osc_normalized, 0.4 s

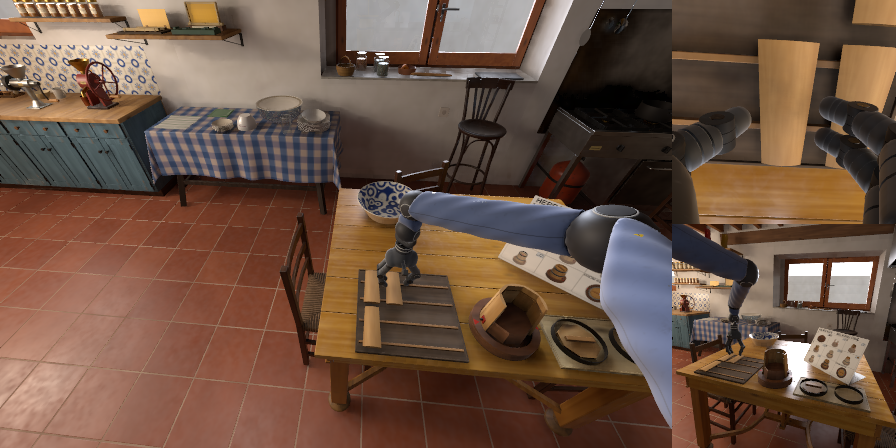R 821 42 874, 0 0 -100, -26 97 0, 58, tips 0 -41 176, 15 40 178, -15 40 178. Base. Camera 138 27 1737, 70 26 -66, 35 -94 0

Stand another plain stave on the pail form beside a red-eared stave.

[0.004, 0.005, -0.129, 0.001, 0.002, 0.007, 0.24, 0.000, 0.000, 0.000, 0.000, 0.000, 0.000, 0.000, 0.000, 0.000, 0.000, 0.000, 0.000]
